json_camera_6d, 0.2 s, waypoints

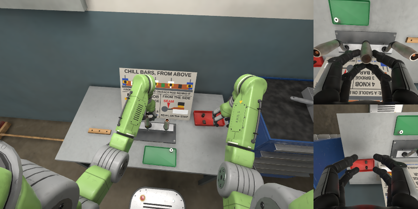R 319 84 701, 0 57 82, -100 -7 4, 35, tips 18 -26 146, 18 26 146, -18 26 146, -18 -25 146. L -52 63 782, 0 57 82, -100 -7 4, 23, tips 18 20 146, 18 -19 146, -18 -4 146, -18 6 146. Base. Head 5 55. Camera 1665, 0 -57 -82
{"right": {"position": [0.319, 0.084, 0.701], "rotation": [-0.078, 0.818, -0.570, -0.997, -0.065, 0.043], "gripper": 0.035, "thumb": [0.018, -0.026, 0.146], "index": [0.018, 0.026, 0.146], "middle": [-0.018, 0.026, 0.146], "ring": [-0.018, -0.025, 0.146]}, "left": {"position": [-0.052, 0.063, 0.782], "rotation": [-0.080, 0.820, -0.567, -0.997, -0.067, 0.044], "gripper": 0.023, "thumb": [0.018, 0.020, 0.146], "index": [0.018, -0.019, 0.146], "middle": [-0.018, -0.004, 0.146], "ring": [-0.018, 0.006, 0.146]}, "base": [0.000, 0.000, 0.000], "head": [0.086, 0.959]}

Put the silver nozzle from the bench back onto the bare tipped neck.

{"right": {"position": [0.319, 0.084, 0.701], "rotation": [-0.078, 0.818, -0.570, -0.997, -0.064, 0.044], "gripper": 0.036, "thumb": [0.018, -0.026, 0.146], "index": [0.018, 0.026, 0.146], "middle": [-0.018, 0.026, 0.146], "ring": [-0.018, -0.025, 0.146]}, "left": {"position": [-0.053, 0.066, 0.787], "rotation": [-0.080, 0.820, -0.567, -0.997, -0.067, 0.044], "gripper": 0.009, "thumb": [0.018, 0.003, 0.139], "index": [0.018, 0.005, 0.136], "middle": [-0.018, 0.021, 0.131], "ring": [-0.018, -0.019, 0.132]}, "base": [0.000, 0.000, 0.000], "head": [0.087, 0.959]}
